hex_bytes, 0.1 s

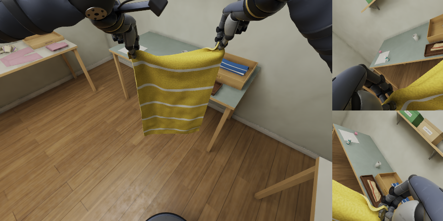R 163 185 417, 0 98 21, 0 -21 98, 0, tips 19 44 123, 25 54 125, 7 51 123, -10 43 56, -22 42 51. L -100 210 416, 0 98 21, 0 21 -98, 1, tips 17 -41 122, 23 -58 126, 5 -56 124, -10 -43 56, -22 -42 51. Base. Head 0 49. Camera 802, 0 75 66, 100 0 0

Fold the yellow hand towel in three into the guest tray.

800800800800800800FFF800800800800800800800800800800800800800800800800800800800800800FEB8008008008008008008008008008008008008008008009487FE7D7800800
